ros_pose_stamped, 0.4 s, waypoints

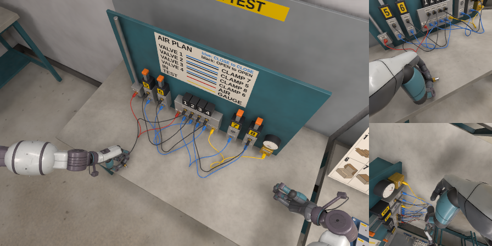R 824 -478 975, 21 98 -4, 0 -4 -100, 8, tips 24 38 133, 26 78 135, 9 54 93. L 630 197 800, -1 -31 -95, -99 12 -2, 0, tips 24 -43 133, 27 -71 135, 9 -54 88. Base. Camera 467 -288 1949, 40 25 -88, 48 -87 -3
right_pose: {position: {x: 0.8237, y: -0.4778, z: 0.9752}, orientation: {x: -0.716, y: 0.072, z: -0.074, w: 0.690}}
right_gripper: {position: 0.0080}
right_thumb: {thumb_x: 0.0241, thumb_y: 0.0378, thumb_z: 0.1332}
right_index: {index_x: 0.0264, index_y: 0.0784, index_z: 0.1353}
right_middle: {middle_x: 0.0089, middle_y: 0.0540, middle_z: 0.0926}
left_pose: {position: {x: 0.6304, y: 0.1973, z: 0.8000}, orientation: {x: 0.655, y: -0.739, z: 0.112, w: 0.109}}
left_gripper: {position: 0.0000}
left_thumb: {thumb_x: 0.0243, thumb_y: -0.0428, thumb_z: 0.1327}
left_index: {index_x: 0.0274, index_y: -0.0713, index_z: 0.1348}
left_middle: {middle_x: 0.0087, middle_y: -0.0536, middle_z: 0.0880}
base: {forward: 0.0000, left: 0.0000, turn_left: 0.000}

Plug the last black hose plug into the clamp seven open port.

right_gripper: {position: 0.0078}
right_thumb: {thumb_x: 0.0241, thumb_y: 0.0380, thumb_z: 0.1332}
right_index: {index_x: 0.0264, index_y: 0.0783, index_z: 0.1353}
right_middle: {middle_x: 0.0089, middle_y: 0.0540, middle_z: 0.0927}
left_pose: {position: {x: 0.6304, y: 0.1960, z: 0.8141}, orientation: {x: 0.655, y: -0.739, z: 0.112, w: 0.109}}
left_thumb: {thumb_x: 0.0246, thumb_y: -0.0452, thumb_z: 0.1319}
left_index: {index_x: 0.0272, index_y: -0.0680, index_z: 0.1338}
left_middle: {middle_x: 0.0088, middle_y: -0.0536, middle_z: 0.0826}
base: {forward: 0.0002, left: 0.0000, turn_left: 0.000}
